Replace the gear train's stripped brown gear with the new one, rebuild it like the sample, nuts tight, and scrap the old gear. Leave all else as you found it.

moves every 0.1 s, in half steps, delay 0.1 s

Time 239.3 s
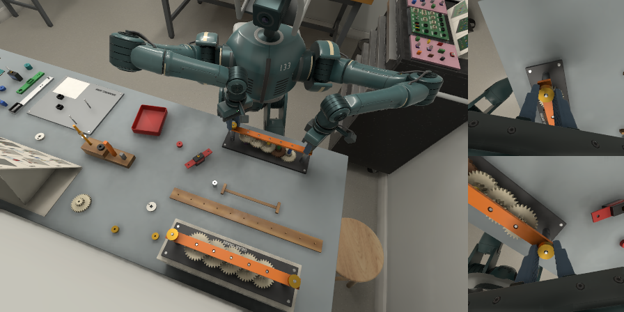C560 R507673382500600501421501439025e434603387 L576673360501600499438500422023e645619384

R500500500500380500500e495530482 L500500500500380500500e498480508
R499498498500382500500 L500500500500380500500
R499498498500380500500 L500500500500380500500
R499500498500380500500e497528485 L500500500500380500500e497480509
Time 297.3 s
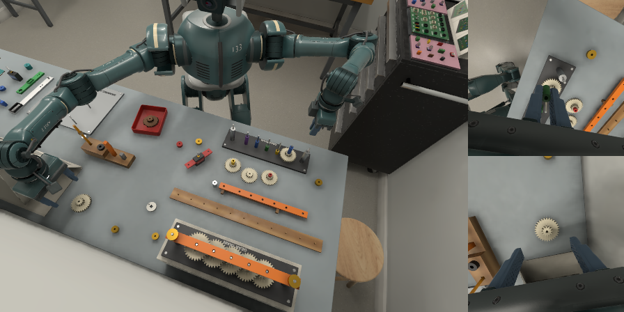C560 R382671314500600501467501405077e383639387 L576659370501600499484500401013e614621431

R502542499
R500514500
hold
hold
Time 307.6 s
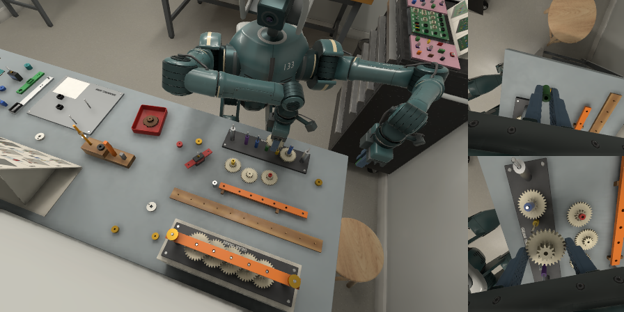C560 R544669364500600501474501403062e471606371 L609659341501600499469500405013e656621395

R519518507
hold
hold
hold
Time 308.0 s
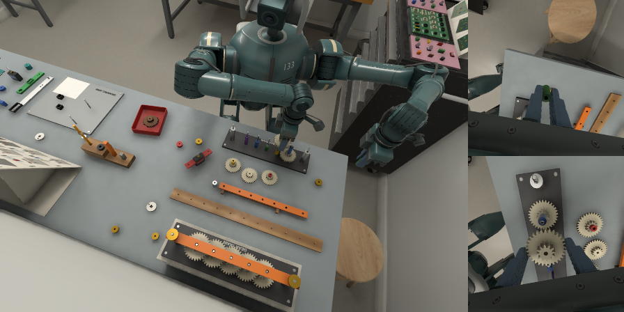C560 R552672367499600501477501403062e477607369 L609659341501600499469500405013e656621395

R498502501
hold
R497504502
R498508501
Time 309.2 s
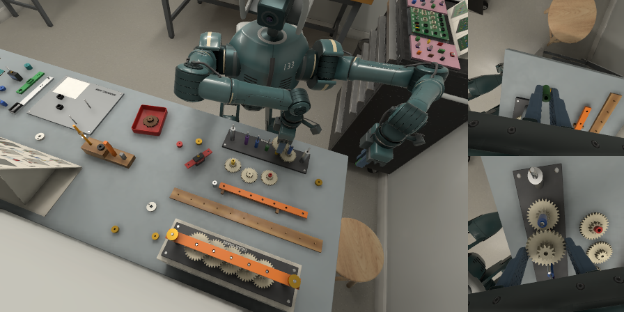C560 R551677368499600501477501403062e477609368 L609659341501600499469500405013e656621395

R500512500
R501512502
R501512502
R500510500
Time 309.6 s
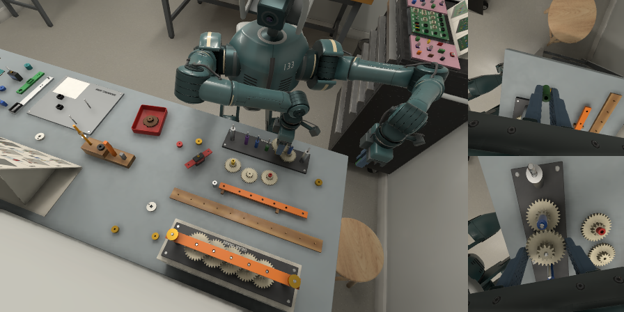C560 R551680368499600501477501403062e477610368 L609659341501600499469500405013e656621395

R500510500
R500512500
R499512503
R499512503
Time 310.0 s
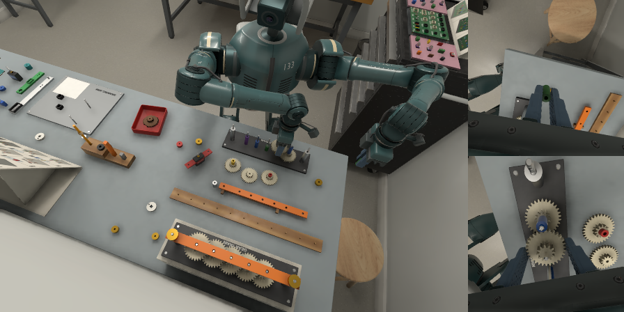C560 R551682368499600501477501403062e477611367 L609659341501600499469500405013e656621395

R501512502
R501512502
R501512502
R501512502
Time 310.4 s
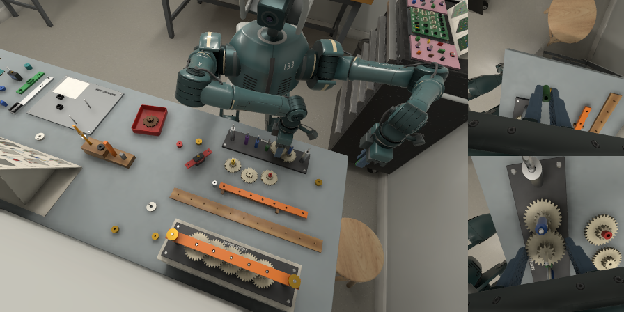C560 R551685368499600501477501403062e478612367 L609659341501600499469500405013e656621395

R501512502
R501512502
R501512502
R501510502
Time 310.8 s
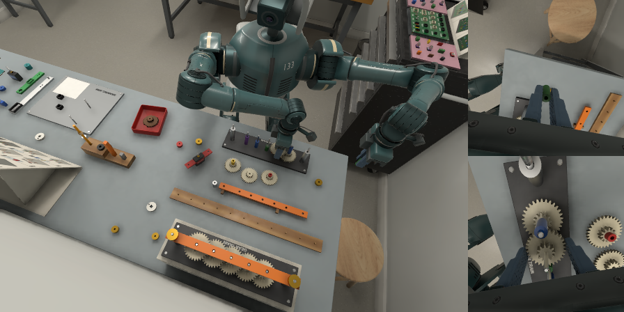C560 R551687368499600501476501403062e478613366 L609659341501600499469500405013e656621395

R501506502
hold
hold
R500500500
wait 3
R500500500500500500515
hold
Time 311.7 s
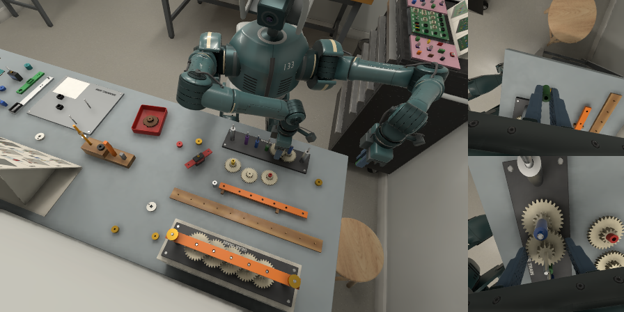C560 R551688368499600501477501403062e478614366 L609659341501600499469500405013e656621395

hold
hold
hold
hold
R500472500
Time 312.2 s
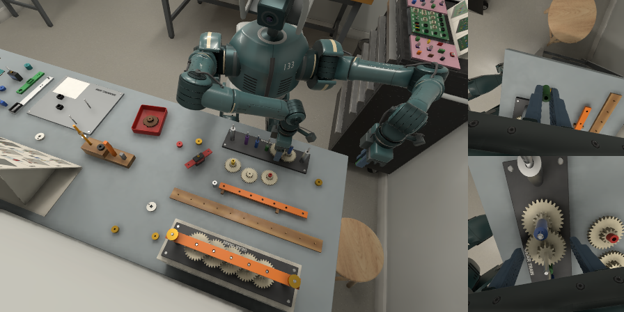C560 R551688368499600501477501403077e478614366 L609659341501600499469500405013e656621395

R500442500
R500426500
R497430499
R477450494500502500500
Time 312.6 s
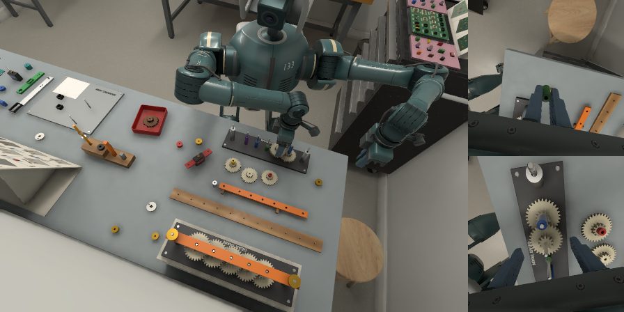C560 R551678368499600501477501403077e477610368 L609659341501600499469500405013e656621395

R453472488500504500500 L495500503
R429488480500506500500 L468500514
R414494476500506500500 L440500525
R403498473500506500500e407506523 L419498537
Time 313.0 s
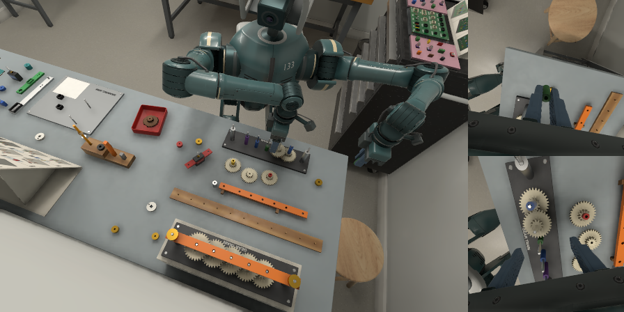C560 R542671365500600501474500403077e467608370 L606659342501600499469500405013e656620395

R399498474500506500500e407510530 L407498545
R396498473500506500500e408516535 L402496548500502500500
R399500474501506502500e415518538 L401496549
R411502475501504502500 L400498548
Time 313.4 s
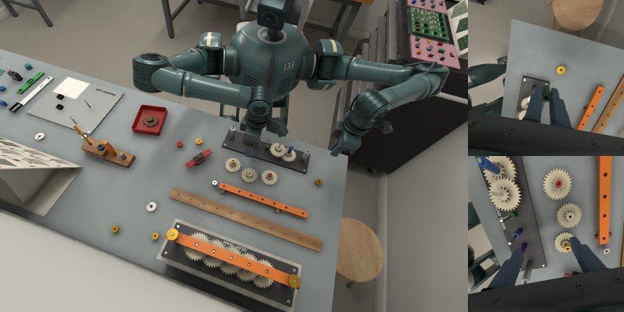C560 R521670359500600500470501405077e446610377 L587658351502600499469500405013e649616389

R429500480501504502500 L401500546e442466467
R459500489 L401502546e435464467
R485500496 L404504547501502502500e428468468
L418514540
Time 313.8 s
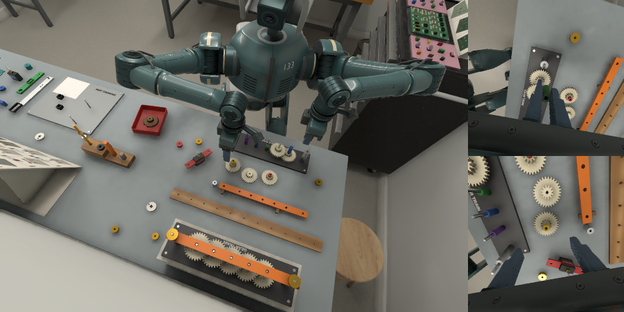C560 R506670355500600501467501406077e435614383 L569658360502600499468500405013e636608381

L438528529
L465548516
L487560506
L497542499
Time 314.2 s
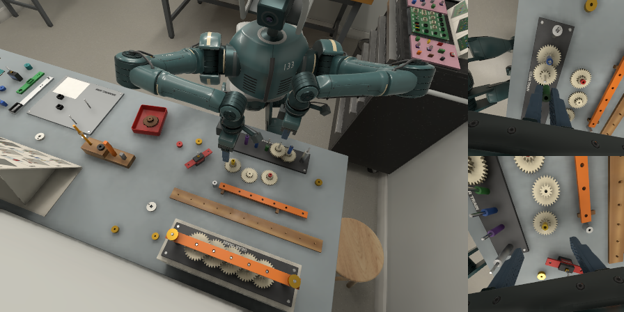C560 R505670355500600501467501406077e434614383 L552664368501600499468500405013e625606376

L500516500
hold
hold
hold
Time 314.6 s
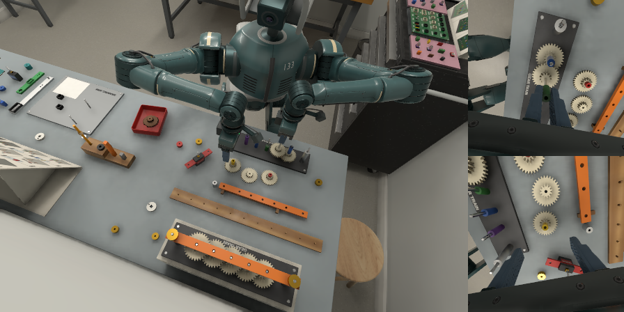C560 R505670355500600501467501406077e435614383 L552670368501600499468500405013e625609374

L500500500
L500504500
L500508500
L500512500
L500512500
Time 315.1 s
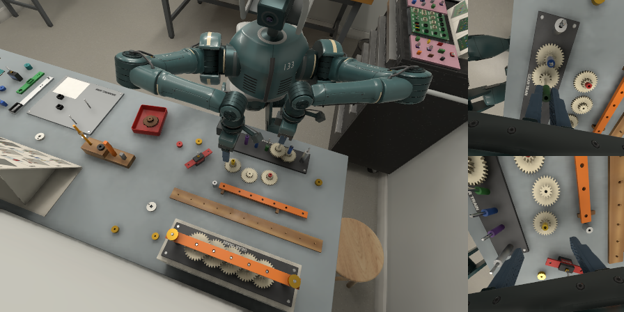C560 R505670355500600501467501406077e435614383 L552671368501600500468500405013e625609374

L500512500
L500514500
L500514500
L500512500
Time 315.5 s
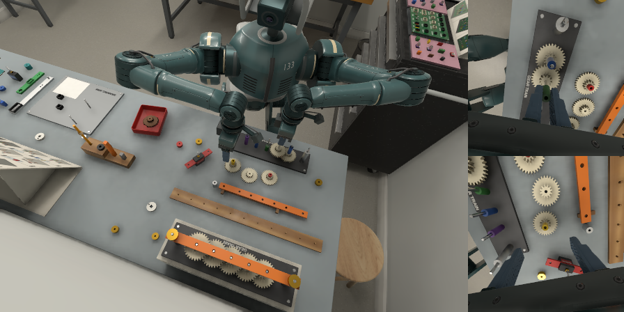C560 R505670355500600501467501406077e435614383 L552673368501600499468500405013e625610373

L499512498
L499512498
L500512500e497498499
L500512500
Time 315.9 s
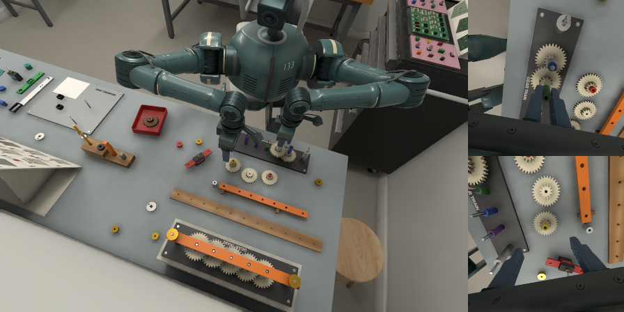C560 R505670355500600501467501406077e435614383 L552676368501600500468500405013e625611373

L500510500
L500512500
L500512500
L500512500
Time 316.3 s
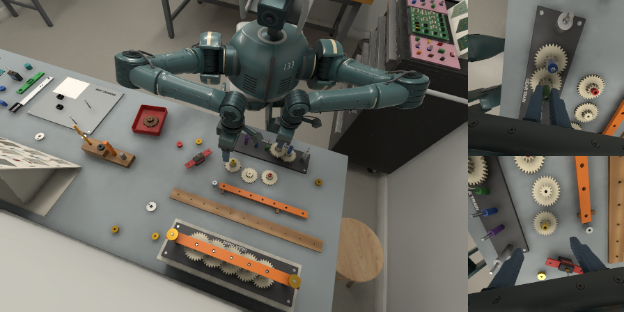C560 R505670355500600501467501406077e435614383 L552679368501600499468500405013e624611372

L500510500
L500510500
L500508500
hold
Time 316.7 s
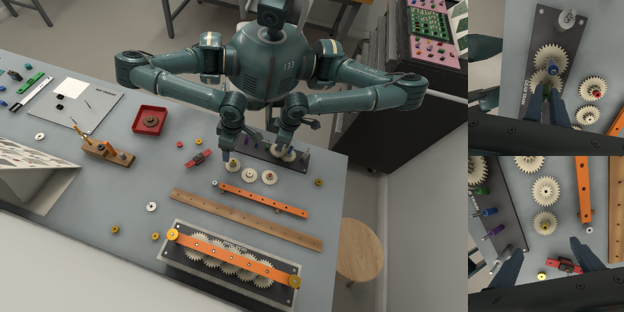C560 R505670355500600501467501406077e435614383 L552681368501600499468500405013e624612372

hold
L500502500500500500514
L500502500500500500513
hold
hold
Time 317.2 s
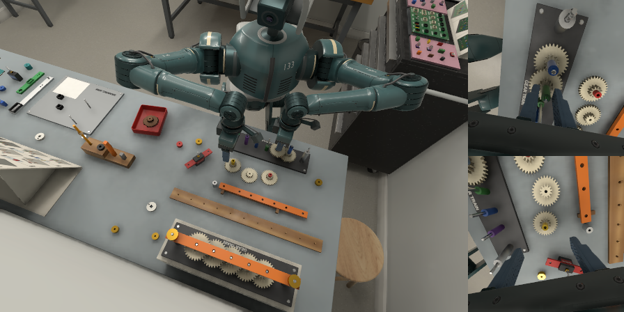C560 R505670355500600501467501406077e435614383 L552681368501600499468500405026e624613372

hold
L500500500
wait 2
L500472500
R502504499 L502444499
R509524496 L511434495
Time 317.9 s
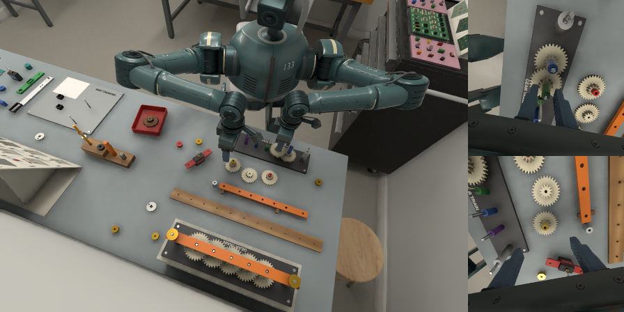C560 R505670355500600501467501406077e435614383 L552679368501600499468500405026e624612372

R517546493 L526442485
R516558492 L554462466
R513556494 L577482453e563514533
R508534497499500498500 L592496446e568520537
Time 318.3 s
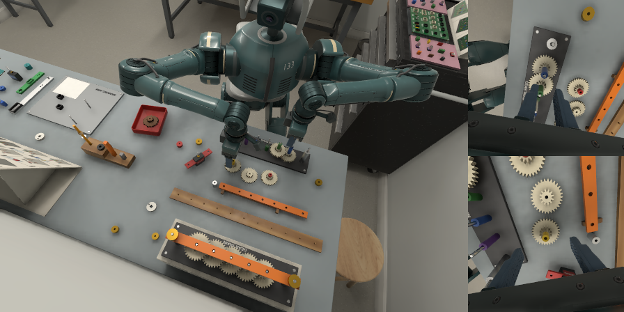C560 R508680354499600501467501406077e437617379 L560667363501600499468500405026e631610377

R502512499 L594500442
R500500500 L595500441
L597498443
L597498443
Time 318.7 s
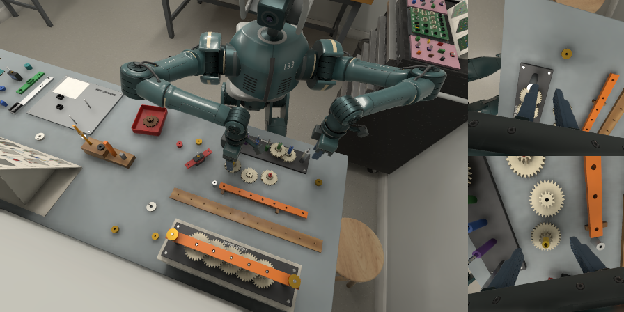C560 R509683353500600501467501406077e437619378 L581666351500600500468500405026e645615384

L594500447
L584500453e527512526
L571498462
R500500500 L541498478
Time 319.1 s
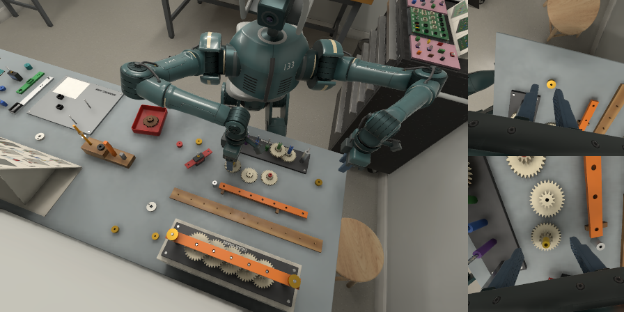C560 R509683353500600501467501406077e437619378 L600666340500600500468500405026e653620390

L514500493
hold
hold
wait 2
L497500499
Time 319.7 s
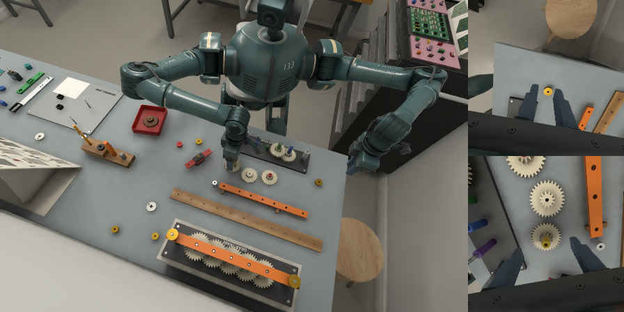C560 R509683353500600501467501406077e437619378 L604666339501600499468500405026e654621392

hold
hold
hold
R497520499
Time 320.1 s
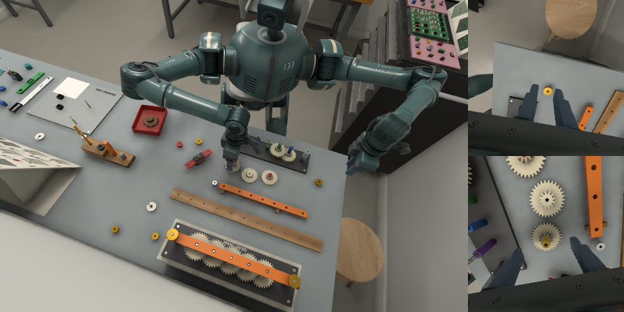C560 R509683353500600501467501406077e437619378 L603666339501600499468500405026e654621392

R496540501
R496550501
R498548501
R498540501e501512494
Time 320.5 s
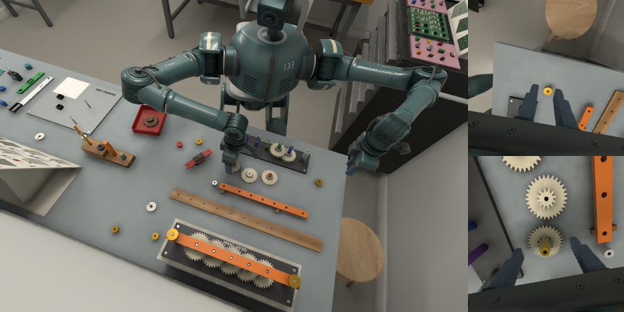C560 R508691353500600501467501406077e437622377 L603666339501600499468500405026e654621392

R500526500
R500514500
hold
hold
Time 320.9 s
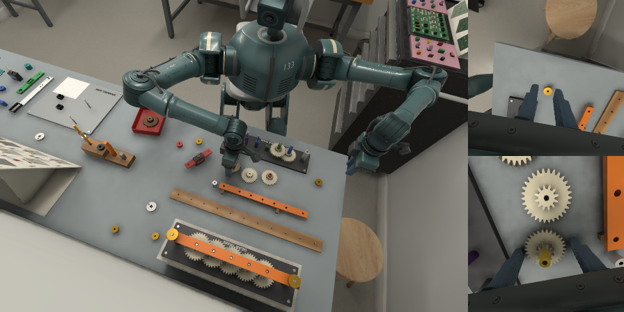C560 R508696354500600501467501406077e437624376 L603666339501600499468500405026e654621392

R500498500500500500471
hold
hold
hold
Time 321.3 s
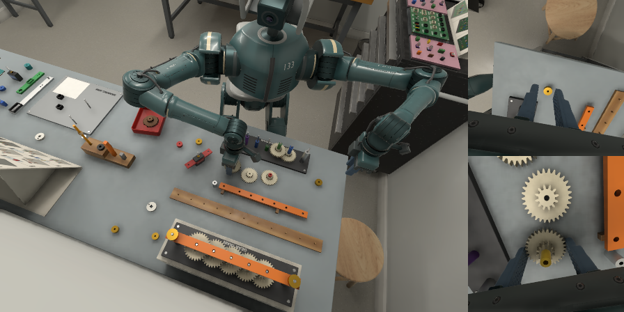C560 R508696354500600501467501406063e437624376 L603666339501600499468500405026e654621392

hold
hold
R500480500
R500456500
R500432500 L500500500
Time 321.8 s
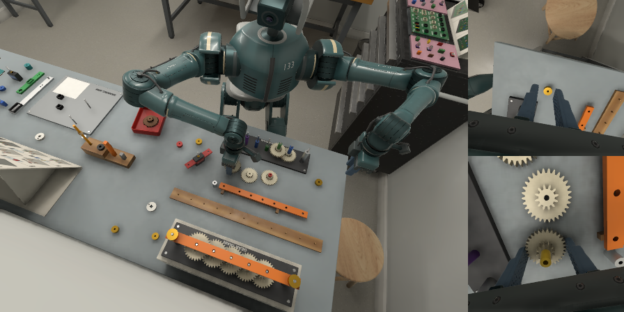C560 R508695354500600501467501406062e437623376 L603666339501600499468500405026e654621392

R497420499
R504416502
R516422509e514458510
R535440520
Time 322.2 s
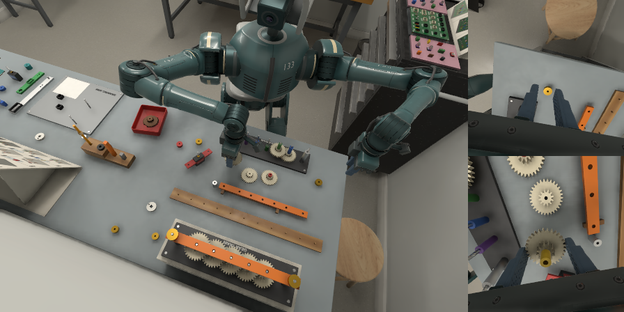C560 R508678354500600501467501406062e437617379 L603666339501600499468500405026e654621392

R553460529
R568480534
R578494537500500500500
R582500539
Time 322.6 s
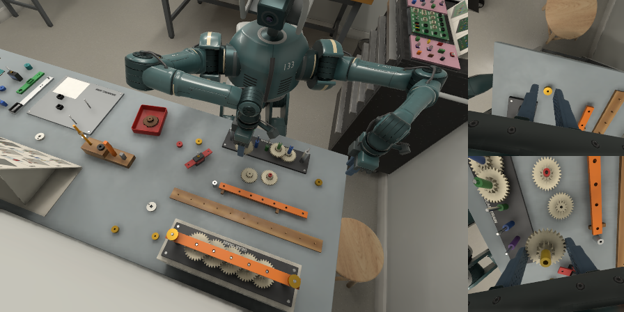C560 R519669359500600501467501406062e445610377 L603666339501600499468500405026e654621392

R580502541
R570504537
R559508531e558486490
R539518519
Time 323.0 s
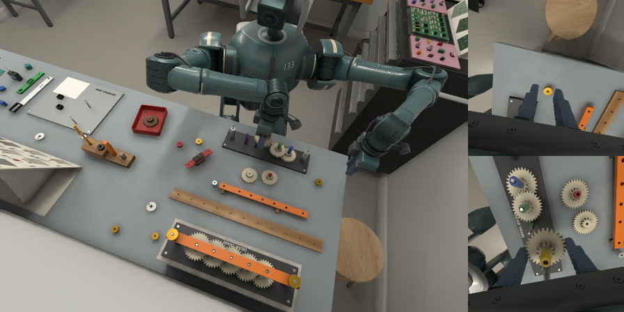C560 R534669367500600501467501406062e460607373 L603666339501600499468500405026e654621392

R524526511
R511522505
hold
hold
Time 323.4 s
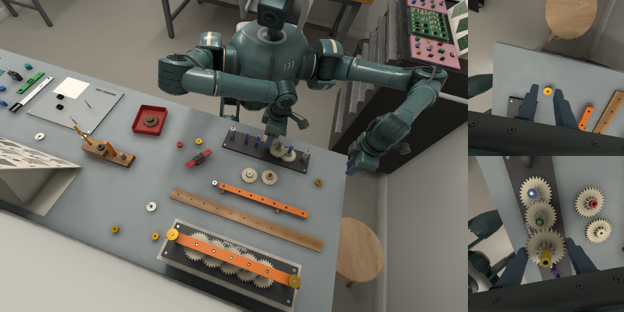C560 R542674371500600501467501406062e467606371 L603666339501600499468500405026e654621392

hold
R500498500
R500496500
R498496501
R495498503
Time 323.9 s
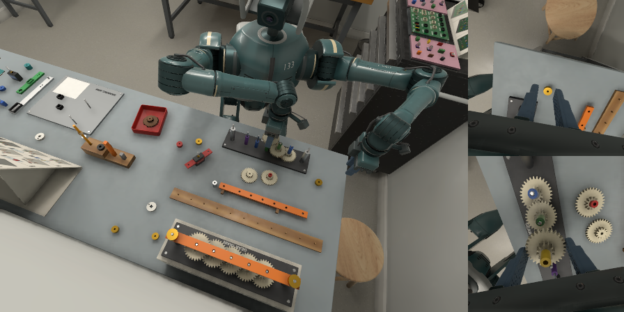C560 R542674371500600501467501406062e466606371 L603666339501600499468500405026e654621392

R495502503
R498506501
R500512500
R500512500
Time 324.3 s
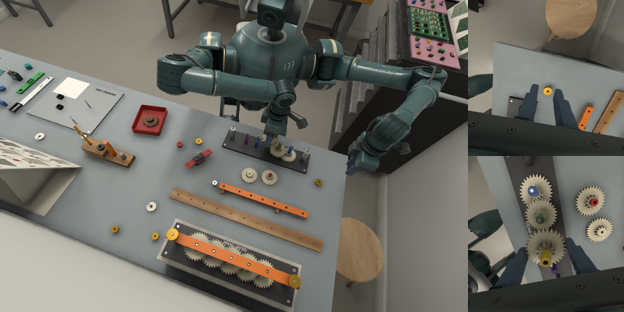C560 R541674371500600501467501406062e466606371 L603666339501600499468500405026e654621392

R498512501
R498512501
R498512501
R498512501
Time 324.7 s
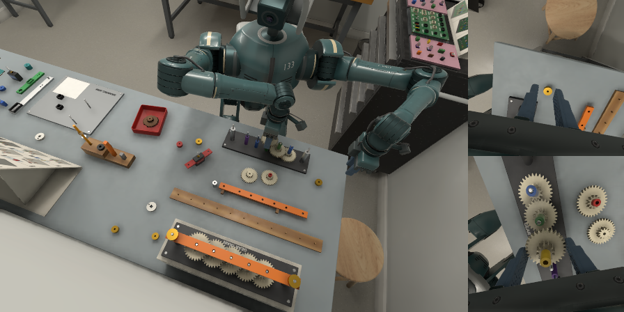C560 R541676371500600501467501406062e466607371 L603666339501600499468500405026e654621392

R498512501
R498512501
R498512501
R498512501
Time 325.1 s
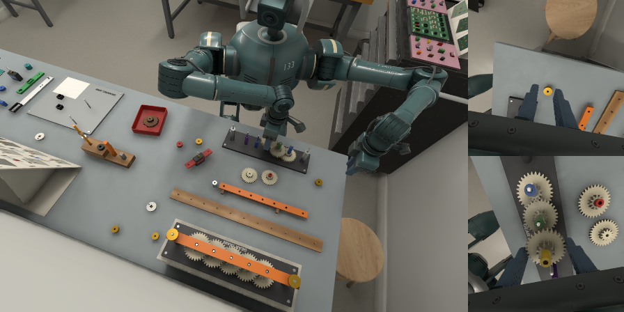C560 R541679371500600501467501406062e466609370 L603666339501600499468500405026e654621392

R498512501
R498512501
R498512501
R498512501
